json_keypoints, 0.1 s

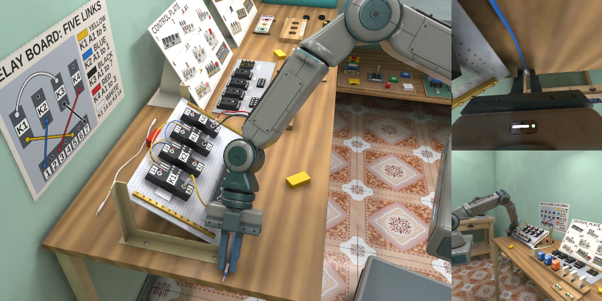R 520 417 16, -15 63 -77, -97 -23 0, 13. Base. Camera 298 831 708, 36 -68 -64, -88 -47 -1
{"arm": {"points": [537.1, 341.8, 107.5, 535.4, 420.7, 15.6, 503.6, 413.2, 15.6]}, "base": [0.0, 0.0, 0.000]}

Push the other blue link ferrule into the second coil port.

{"arm": {"points": [537.2, 342.0, 106.4, 529.3, 419.3, 14.5, 509.9, 414.8, 14.5]}}
